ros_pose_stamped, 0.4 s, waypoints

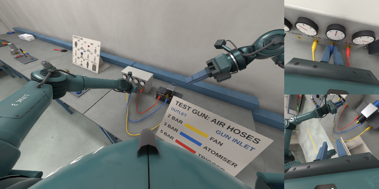R 417 -174 333, 11 72 -69, 53 -63 -57, 29. L 657 83 60, 65 -28 -71, -46 -88 -7, 13. Base. Head 3 47. Camera 110 3 574, 68 3 -73, 5 -100 0
right_pose: {position: {x: 0.4175, y: -0.1743, z: 0.3332}, orientation: {x: -0.889, y: -0.234, z: -0.155, w: 0.362}}
right_gripper: {position: 0.0287}
left_pose: {position: {x: 0.6566, y: 0.0828, z: 0.0599}, orientation: {x: 0.894, y: -0.233, z: 0.377, w: 0.060}}
left_gripper: {position: 0.0126}
base: {forward: 0.0000, left: 0.0000, turn_left: 0.000}
head: {pan: 0.046, tilt: 0.820}

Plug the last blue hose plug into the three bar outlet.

right_pose: {position: {x: 0.4161, y: -0.1740, z: 0.3339}, orientation: {x: -0.889, y: -0.234, z: -0.156, w: 0.361}}
left_pose: {position: {x: 0.6545, y: 0.0836, z: 0.0616}, orientation: {x: 0.893, y: -0.232, z: 0.380, w: 0.061}}
left_gripper: {position: 0.0286}
base: {forward: -0.0003, left: 0.0001, turn_left: 0.001}
head: {pan: 0.047, tilt: 0.819}
